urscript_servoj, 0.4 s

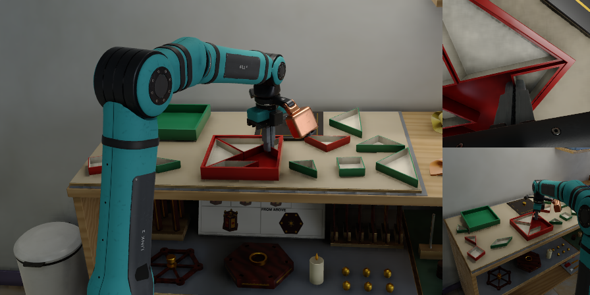R joints 5 11 99 0 70 114, 750 -55 846, 0 0 -100, 88 -47 0, 2. Camera -607 -612 1556, 80 42 -43, 43 -90 -6
servoj([0.0789, 0.1916, 1.7234, -0.0007, 1.2260, 1.9841])
rq_move(251)

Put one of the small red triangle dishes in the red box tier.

servoj([0.0788, 0.1932, 1.7280, -0.0007, 1.2198, 1.9880])
rq_move(255)
